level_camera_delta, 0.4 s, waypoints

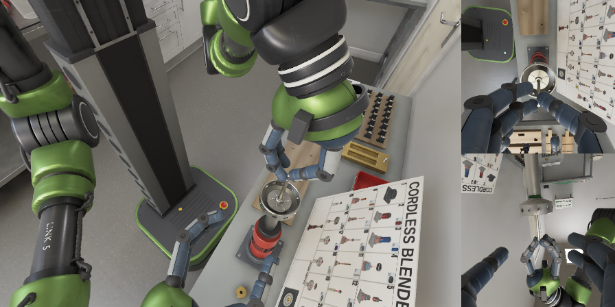R 13 313 90, 64 1 77, -77 0 64, 72, tips 0 -45 146, 12 44 147, -12 44 147. L 87 272 179, 0 100 1, 79 1 -62, 0, tips 0 7 144, 12 -14 146, -12 -6 146. Base. Camera 1434, 0 79 61, 100 0 0

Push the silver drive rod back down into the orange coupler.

R500500500t500500500i500500500m500500500 L501509502500500500499t500497499i500500500m500504498 B500500500
